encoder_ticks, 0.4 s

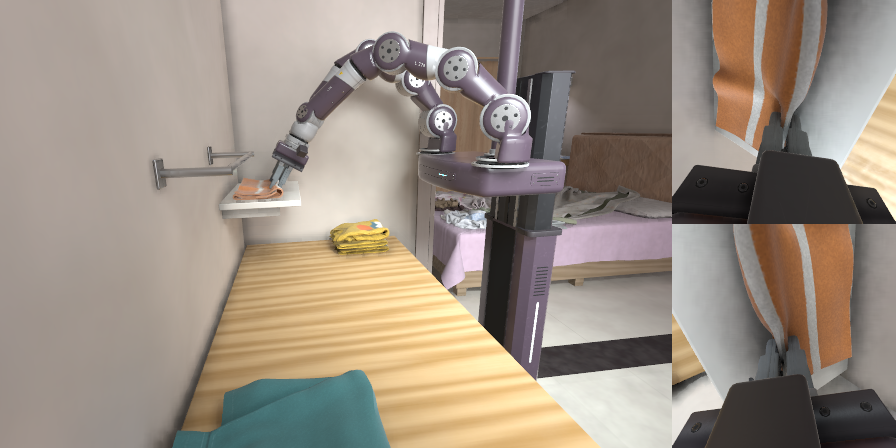R joints 2 35 17 88 3 10 -95, 613 -204 1046, 51 -1 -86, 86 0 51, 11. L joints -29 45 15 69 -28 27 -39, 610 -57 1047, 49 -3 -87, -87 -1 -49, 9. Torso joints 794. Base. Camera 584 1007 1212, -13 -96 -26, -99 15 -3
2068,2441,2241,3047,2085,2163,971,11,1722,2558,2214,2834,1727,2356,1605,9,794,0,0,2048

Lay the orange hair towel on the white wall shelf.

2069,2447,2236,3039,2083,2180,972,0,1703,2580,2204,2799,1678,2430,1657,6,794,0,0,2048
